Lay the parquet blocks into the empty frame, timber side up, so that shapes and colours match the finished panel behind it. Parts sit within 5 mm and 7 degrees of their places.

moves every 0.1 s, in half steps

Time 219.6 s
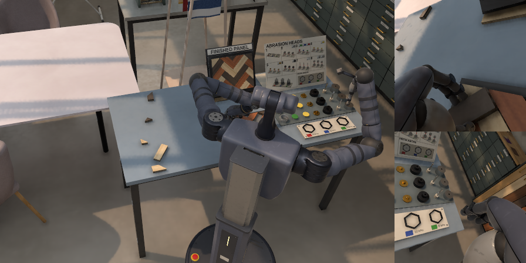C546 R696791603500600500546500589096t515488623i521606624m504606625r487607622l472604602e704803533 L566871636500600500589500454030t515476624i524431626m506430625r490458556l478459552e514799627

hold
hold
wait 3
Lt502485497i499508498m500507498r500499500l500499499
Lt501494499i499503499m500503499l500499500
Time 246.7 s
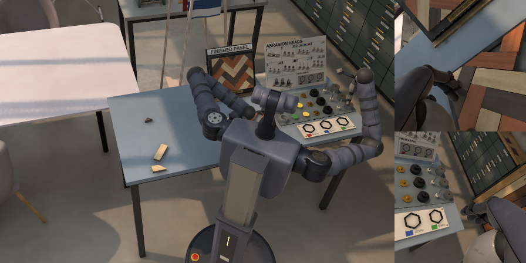C546 R696791603500600500546500589096t515488623i521606624m504606625r487607622l472604602e704804533 L569866624500600500532500405048t515485624i524422626m506422625r490460566l479461560e507789626

L397498571
L391498560500498500500e361518422
L383500544502496500500
L374500532
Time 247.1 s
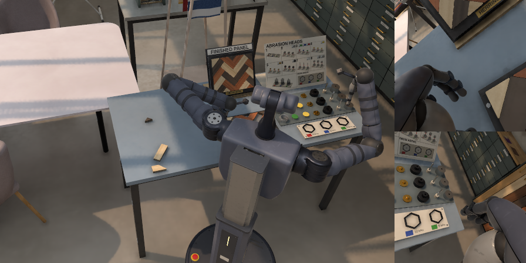C546 R696791603500600500546500589096t515488623i521606624m504606625r487607622l472604602e704803533 L545866637500600500534499406048t515485624i524422626m506422625r490460566l479461560e478791609

L372500522502498500500
L372500514500498500500
L374500506500496500500
L374498502
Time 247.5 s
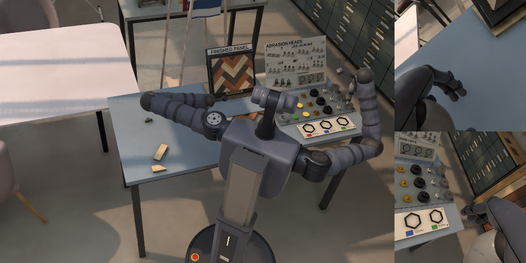C546 R696791603500600500546500589096t515488623i521606624m504606625r487607622l472604602e704803533 L518866640501600500536500407048t515485624i524422626m506422625r490460566l479461560e457797581

L372500496
L372500490500496502500
L372500486
L374500486502496500500
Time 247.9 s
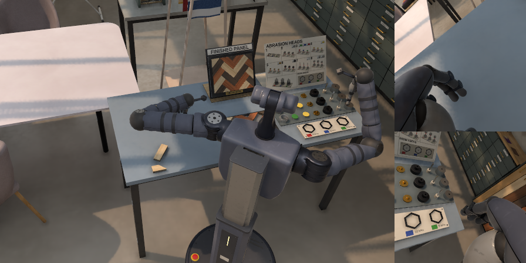C546 R696791603500600500546500589096t515488623i521606624m504606625r487607622l472604602e704803533 L491866638500600500537500407048t515485624i524422626m506422625r490460566l479461560e450799554

L374500488502496500500e497494410
L374500490500496500500e501494428
L378502500500496500500e501492452
L388506508500496500500e502494478
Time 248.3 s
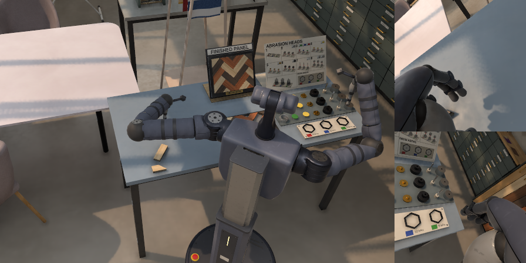C546 R696791603500600500546500589096t515488623i521606624m504606625r487607622l472604602e704804533 L465866636501600500540500408048t515485624i524422626m506422625r490460566l479461560e449798539

L408514511500496502500
L428520513
L454522509
L474518504500498500500
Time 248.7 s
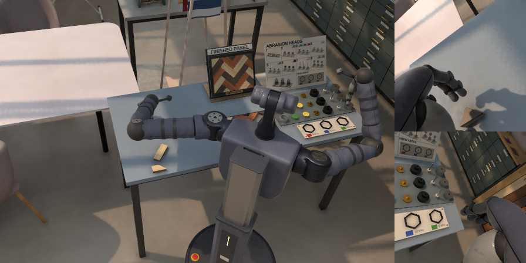C546 R696791603500600500546500589096t515488623i521606624m504606625r487607622l472604602e704804533 L449870639500600500541500409048t515485624i524422626m506422625r490460566l479461560e449797540

hold
L498502500
L500500500
hold
L500502500
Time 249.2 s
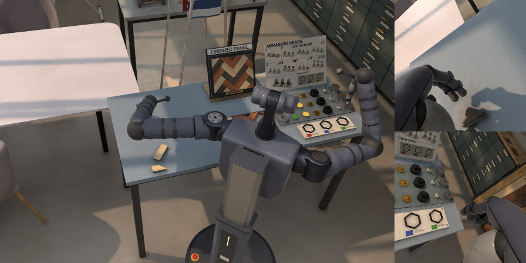C546 R696791603500600500546500589096t515488623i521606624m504606625r487607622l472604602e704804533 L447871639500600500542500409048t515485624i524422626m506422625r490460566l479461560e449797540

L500512500
L500524500
L502524500
L502516500
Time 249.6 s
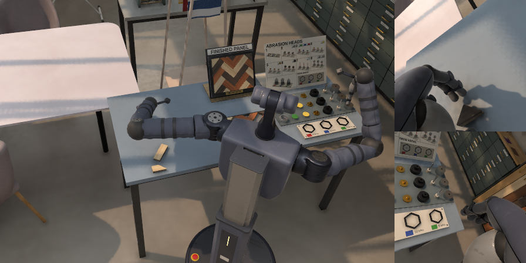C546 R696791603500600500546500589096t515488623i521606624m504606625r487607622l472604602e704804533 L447875639500600500542500409048t515485624i524422626m506422625r490460566l479461560e449798542

L500506500
hold
hold
Lt500496500i500505500m500504500
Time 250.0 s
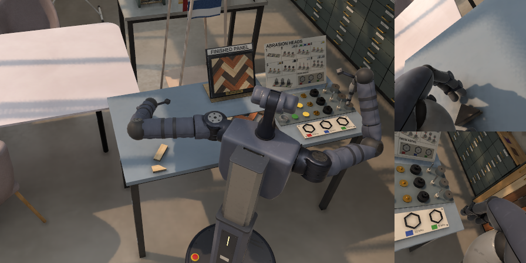C546 R696791603500600500546500589096t515488623i521606624m504606625r487607622l472604602e704803533 L447876639500600500542500409048t515485624i524422626m506422625r490460566l479461560e449798542

Lt500495500m500505500
Li500505500m500505500
Lt500496500i500506500m500505500
Lt500496500i500505500m500505500
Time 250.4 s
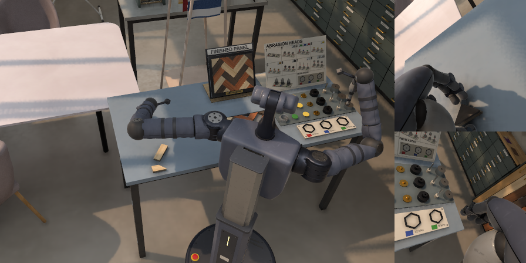C546 R696791603500600500546500589096t515488623i521606624m504606625r487607622l472604602e704804533 L447876639500600500542500409035t515479624i524430626m506428625r490460566l479461560e449798542

Li500506500m500505500
Lt500496500i500506500m500505500
Lt500496500i500506500m500505500
Lt500496500i500506500m500505500
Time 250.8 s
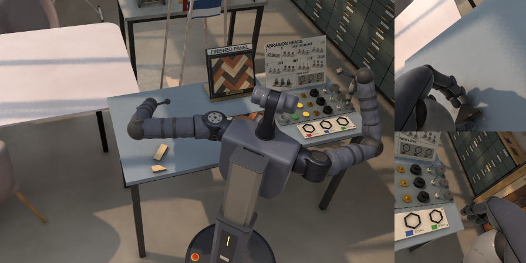C546 R696791603500600500546500589096t515488623i521606624m504606625r487607622l472604602e704804533 L447876639500600500542500409024t515475624i524437626m506435625r490460566l479461560e449798542

Lt500496500i500506500m500505500
Lt500496500i500506500m500505500
Lt500496500i500506500m500505500
Lt499500500i500507500m500505500
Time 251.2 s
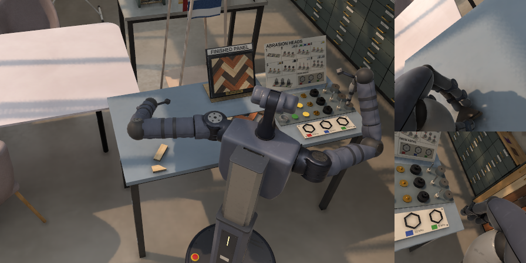C546 R696791603500600500546500589096t515488623i521606624m504606625r487607622l472604602e704804533 L447876639500600500542500409016t515472625i524443626m506440626r490460566l479461560e449798542

L500492500t500497499i499503499m500501499
L502482500t501491498i499503498m500502498r500500498l500500499
L508470500500508500500t502485496i499503497m500503497r500500497l501500497
L516460500500520500500i499505498m500504498e500484486
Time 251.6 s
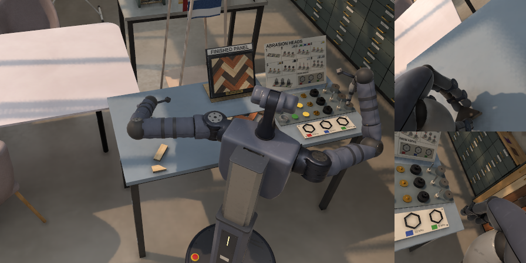C546 R696791603500600500546500589096t515488623i521606624m504606625r487607622l472604602e704804533 L448872639500600500538500408014t515470624i524443625m507440625r490460564l479461558e449797541

L534460502500538500500i498507498m499506498r500500497l501499497e500480488
Re500498500 L552466505500554500500r500500497l501499497e500476496
L572478507502560500500i498508497e500478506
Re500500500 L588490509500562500500r500500497l500500498e498490516
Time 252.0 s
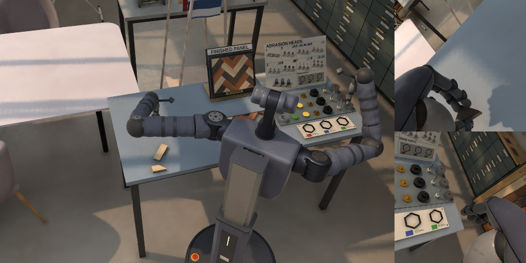C546 R696791603500600500546500589096t515488623i521606624m504606625r487607622l472604602e704803533 L461865640500600500501500400013t515470624i524443626m506441625r490460561l479460555e449792540

L596496509500562500500e498500524
Re500502500 L598500509500562500500r500499497l500500498e498506532
L598500509500562500500e499512540
L598500509500562500500
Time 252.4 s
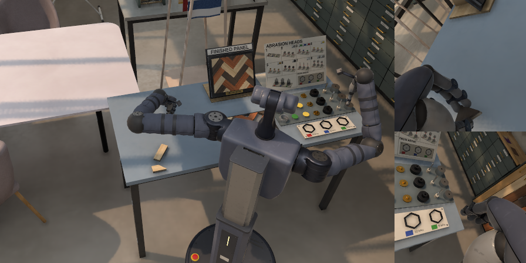C546 R696791603500600500546500589096t515488623i521606624m504606625r487607622l472604602e704804533 L482865642499600500457500410013t515470624i524443626m506441625r490459558l479460553e449793547

L598498509500562498500r499499498l500499499
L598500509500562498500
L598500509500560500500
L598500509500560500500r500499499l500499499
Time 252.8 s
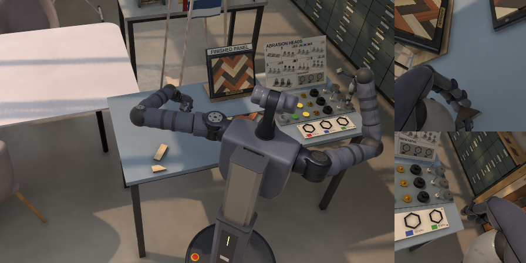C546 R696791603500600500546500589096t515488623i521606624m504606625r487607622l472604602e704803533 L503865644499600500422500438013t515470624i524443626m506441625r490458556l478459552e450795560

L596500509500562500500
L596500509500562500500
L598500509500560500500
L598500509500560498500
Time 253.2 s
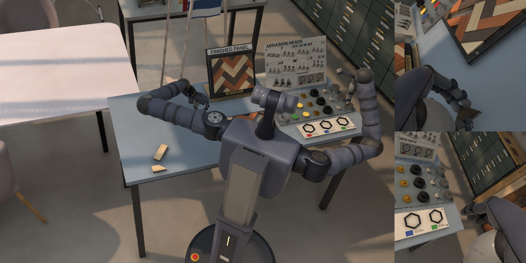C546 R696791603500600500546500589096t515488623i521606624m504606625r487607622l472604602e704803533 L523865646500600500402500479013t515470624i524443626m506441625r490457556l478458551e455796578

L598498509500562498500
L598500509500562500500
L598500509500560500500
L598500509500560500500e581492597
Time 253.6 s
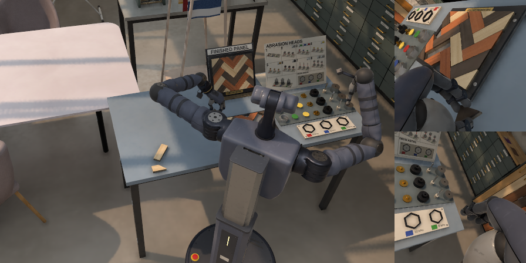C546 R696791603500600500546500589096t515488623i521606624m504606625r487607622l472604602e704803533 L544865648500600500403500524013t515470624i524443626m506441625r490457556l478458551e468795599

L598500509500560500500e591492591
L598498509500560500500e599496585
L598500507500560500500e609502576
L598498509500560500500e617502568
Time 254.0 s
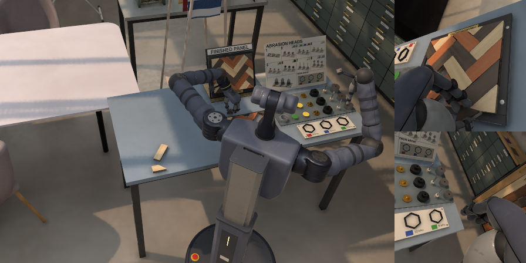C546 R696791603500600500546500589096t515488623i521606624m504606625r487607622l472604602e704804533 L565865650500600500423500564013t515470624i524443626m506441625r490457556l478458551e489794618

L594500509500562500500
L586502507500560500500
L572508505502554500500
L556514503502548500500
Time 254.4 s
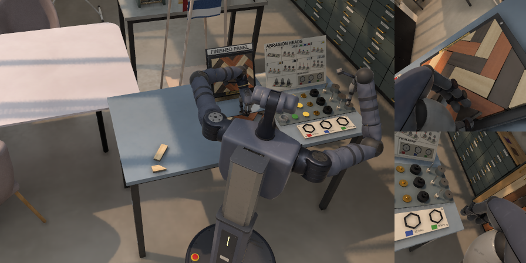C546 R696791603500600500546500589096t515488623i521606624m504606625r487607622l472604602e704804533 L583866651500600500456500590013t515470624i524443625m506441625r490457556l478458551e514796628

L536518503500536500500
L520518502500522500500
Lt500489497r500499500
hold
